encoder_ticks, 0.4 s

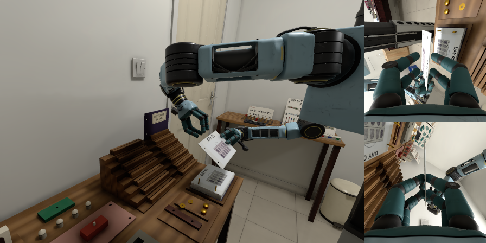R joints 22 7 -42 63 120 -74 -138, 377 111 173, -28 96 9, -49 -22 84, 0, tips 18 -5 130, 19 5 131, -19 6 130, -19 -5 130. L joints 79 51 -96 80 -57 103 55, 386 241 229, -66 -31 -69, 62 29 -73, 20, tips 18 18 130, 19 -18 131, -19 -18 131, -19 17 130. Torso joints 812. Base. Camera -101 684 454, 78 -56 -28, -56 -83 8
2296,2133,1565,2770,3410,1201,475,0,18,-5,130,19,5,131,-19,6,130,-19,-5,130,2950,2630,961,2963,1404,3217,2670,20,18,18,130,19,-18,131,-19,-18,131,-19,17,130,812,0,0,2048

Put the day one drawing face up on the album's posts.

2307,2153,1527,2750,3383,1249,632,0,19,23,109,19,-37,90,-19,-34,94,-19,35,93,3034,2792,963,3333,1143,3040,2864,11,18,14,131,19,-14,131,-19,-15,131,-19,15,131,812,0,0,2048
